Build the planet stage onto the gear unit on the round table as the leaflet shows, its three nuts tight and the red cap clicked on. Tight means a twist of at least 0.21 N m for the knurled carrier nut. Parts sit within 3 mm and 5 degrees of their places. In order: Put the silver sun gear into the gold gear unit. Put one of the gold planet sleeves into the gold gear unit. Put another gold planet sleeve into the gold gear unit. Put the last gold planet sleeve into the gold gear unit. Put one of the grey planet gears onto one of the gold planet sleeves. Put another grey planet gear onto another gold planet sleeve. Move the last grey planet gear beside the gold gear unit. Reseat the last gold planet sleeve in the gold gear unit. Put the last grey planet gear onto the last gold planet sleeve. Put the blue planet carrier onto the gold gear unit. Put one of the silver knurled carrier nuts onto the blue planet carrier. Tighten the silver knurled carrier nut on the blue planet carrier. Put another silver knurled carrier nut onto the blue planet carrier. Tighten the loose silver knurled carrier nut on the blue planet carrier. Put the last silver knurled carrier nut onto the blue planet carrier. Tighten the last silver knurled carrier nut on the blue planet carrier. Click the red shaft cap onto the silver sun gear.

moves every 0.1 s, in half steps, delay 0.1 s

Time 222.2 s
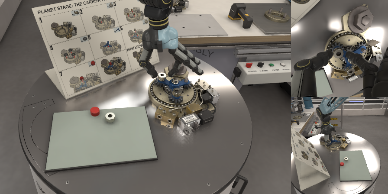C542 R520631425517598500598483505035t500469675i530623659m500528678r470624657e436508353

R499498496500412500500
R501498497500414500500i500504496r500501499
R503502498500414500500
R503504498500414500500
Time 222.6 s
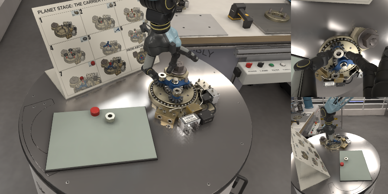C542 R520631425514598510577482562035t500469675i530621660m500528678r470624657e444503343

R503508498501414502500
R502512499501426502500
R502508499501458502500
hold
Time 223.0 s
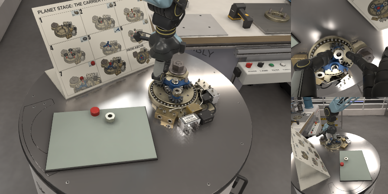C542 R520633425506598516532482593035t500469675i530621660m500528678r470624657e456504334

hold
hold
R502500499500504500500t500502501i500503497m500497500
R499500498498508501500t500504501m500495500
